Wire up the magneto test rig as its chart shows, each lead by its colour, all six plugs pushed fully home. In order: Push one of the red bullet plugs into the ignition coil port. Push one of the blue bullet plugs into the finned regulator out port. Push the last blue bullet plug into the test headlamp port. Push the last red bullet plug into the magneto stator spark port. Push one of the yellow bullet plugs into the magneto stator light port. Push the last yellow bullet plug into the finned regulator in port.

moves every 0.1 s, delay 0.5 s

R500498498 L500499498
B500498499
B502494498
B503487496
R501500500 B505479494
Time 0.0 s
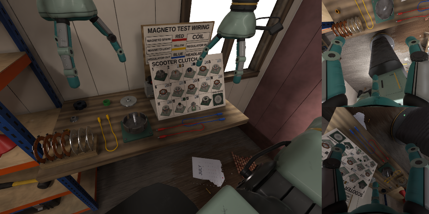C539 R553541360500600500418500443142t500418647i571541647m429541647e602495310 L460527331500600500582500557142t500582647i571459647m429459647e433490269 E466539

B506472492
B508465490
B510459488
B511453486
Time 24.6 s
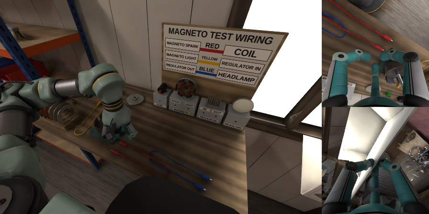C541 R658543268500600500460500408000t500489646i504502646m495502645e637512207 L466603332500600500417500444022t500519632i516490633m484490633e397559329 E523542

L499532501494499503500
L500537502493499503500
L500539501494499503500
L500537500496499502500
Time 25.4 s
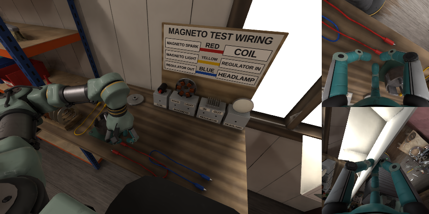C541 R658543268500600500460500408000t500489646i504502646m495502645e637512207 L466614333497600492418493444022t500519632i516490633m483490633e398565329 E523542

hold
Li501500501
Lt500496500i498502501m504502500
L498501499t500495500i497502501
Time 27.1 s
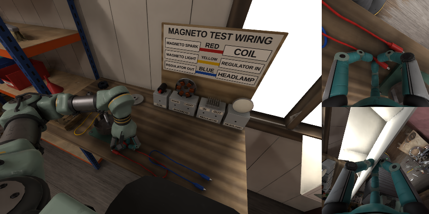C541 R658543268500600500460500408000t500489646i504502646m495502645e636512207 L466623333496599491418491443012t500514632i513493631m489493632e399569329 E523542

L504480502
hold
hold
R498497499
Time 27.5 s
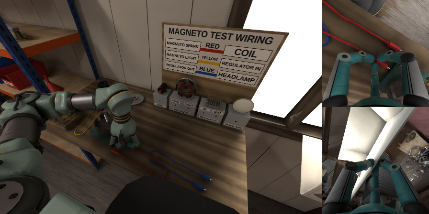C541 R658543268500600500460500408000t500489646i504502646m495502645e637512207 L466619333496599491418491443009t500513632i510495630m490492632e400567329 E523542

hold
hold
L506488498
L512476496
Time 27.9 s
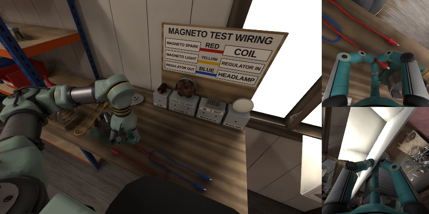C541 R658543268500600500460500408000t500489646i504502646m495502645e637512207 L468614333495599491418491443010t500513632i511494631m489492632e401565331 E523542

L520462494500502500500
L524455492500505500500
L528452491500511499500
L530451491501516499500
L532452491501520499500
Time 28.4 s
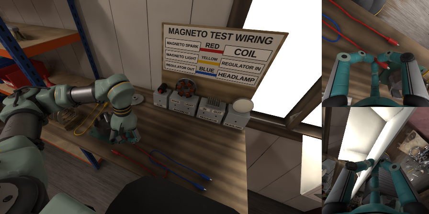C541 R658543268500600500460500408000t500489646i504502646m495502645e637512207 L469612333496599491418491443010t500513632i511494631m489492632e403564332 E523542

L533452490501523499500
L535454490501525499500
L537456490501527499500
L538458490501528498500
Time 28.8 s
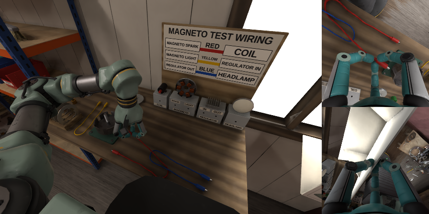C541 R658543268500600500460499408000t500489646i504502646m495502645e636512207 L477598331495599491414491449010t500513632i511494631m489492632e413556339 E523542

L539459489501529498500
L540459490501529498500
L541460490501530498500
L542460493501530498500
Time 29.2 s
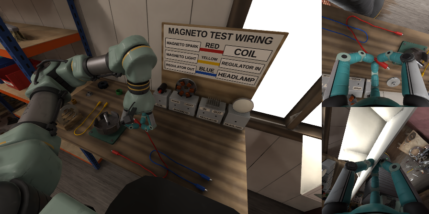C541 R658543268500600500460499408000t500489646i504502646m495502645e636512207 L488583329494600494404493472010t500513632i511494631m489492632e427545345 E523542

L541459495501530497500
L540458498501530497500
L538456501500529497500m502502498
L537456504500528498500
